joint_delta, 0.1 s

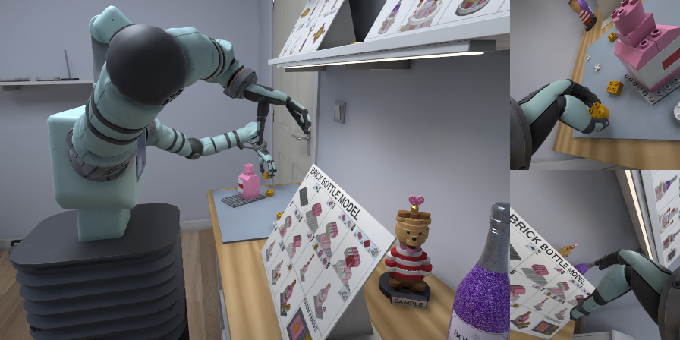R joints 121 87 -81 135 -148 123 -141, 413 -264 383, 16 -27 -95, 93 -27 23, 81, tips 13 -10 103, 18 89 104, 3 89 105. L joints 41 48 1 61 110 -108 -32, 546 421 77, 0 0 -100, -51 86 0, 25, tips 12 -21 104, 18 -58 105, 4 -60 104. Torso joints 273. Base. Camera 228 -883 504, 19 94 -29, 98 -20 -2

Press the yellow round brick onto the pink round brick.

R499500500500500499501500t500500500 L528529500524558436569485t501485496i500511497m500506499
